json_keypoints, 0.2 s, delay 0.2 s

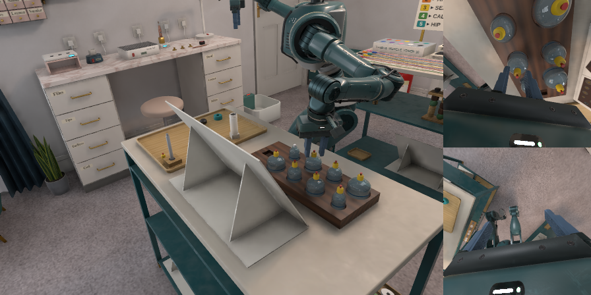R 389 -235 337, 0 0 -100, 0 -100 0, 110. L 76 627 90, 3 -17 -99, 98 18 0, 31. Base. Camera 185 1397 558, 18 -85 -50, -98 -16 -9
{"right": {"points": [388.9, -235.0, 457.3, 388.9, -170.0, 337.3, 388.9, -300.0, 337.3]}, "left": {"points": [71.7, 647.0, 208.4, 100.8, 631.7, 90.2, 50.5, 622.6, 90.1]}, "base": [0.0, 0.0, 0.000]}

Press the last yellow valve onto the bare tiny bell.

{"right": {"points": [389.0, -235.1, 457.2, 389.0, -170.1, 337.2, 389.0, -300.1, 337.2]}, "left": {"points": [86.7, 641.4, 262.0, 115.1, 626.8, 143.5, 64.8, 617.6, 143.6]}, "base": [-0.1, -0.1, 0.000]}
